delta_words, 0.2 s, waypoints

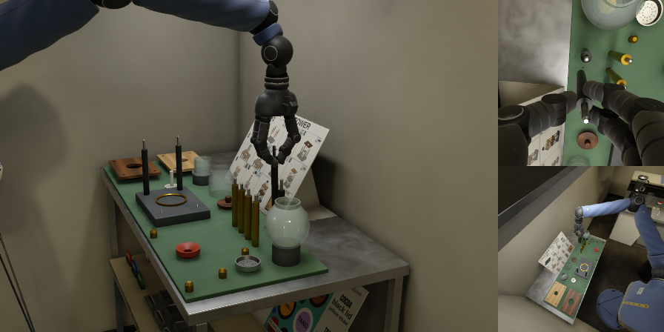R 70 417 1372, 1 100 0, -90 1 -43, 3, tips 0 -15 176, 15 12 178, -15 11 178. Base. Camera 643, 0 31 95, 100 -1 0

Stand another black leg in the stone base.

R up 38 away 1 tipnear 1 ccw 7 close 3t500512495i500491496m500490496 B500500500
